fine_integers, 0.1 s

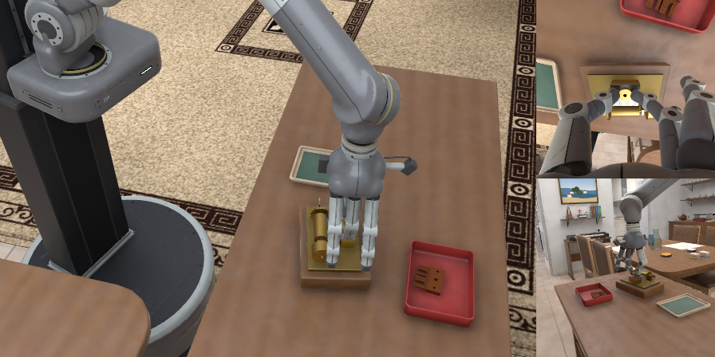R 724 13 96, 0 0 -100, 45 -89 0, 17, tips 0 -22 176, 30 98 176, 0 18 178, -30 95 176. Camera 977 -684 898, -38 61 -69, 85 53 0
72374,1292,9617,-30527,-7327,-61,1736,0,-2223,17554,3034,9758,17558,0,1843,17799,-3034,9504,17611

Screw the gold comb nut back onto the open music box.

72301,1245,9438,-30519,-7358,-13,1848,0,-2382,17555,3034,9719,17577,0,2013,17803,-3034,9465,17628
